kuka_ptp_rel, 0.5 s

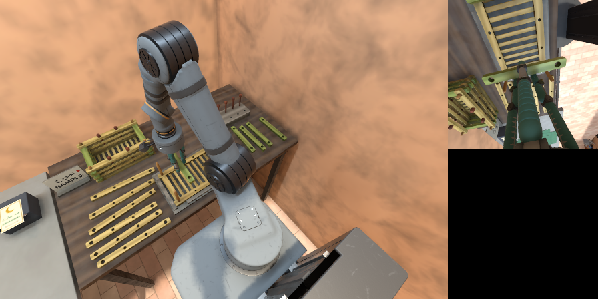R joints 18 -30 26 134 -7 24 68, 472 10 156, 0 -1 -100, -87 -50 1, 35. Torso joints 856. Base. Camera -1 125 861, 48 -35 -80, -59 -80 0

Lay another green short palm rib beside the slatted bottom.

PTP_REL {A1 -6.37, A2 -1.20, A3 0.81, A4 -1.28, A5 -0.06, A6 0.56, A7 7.36}
GRIP(0.0)
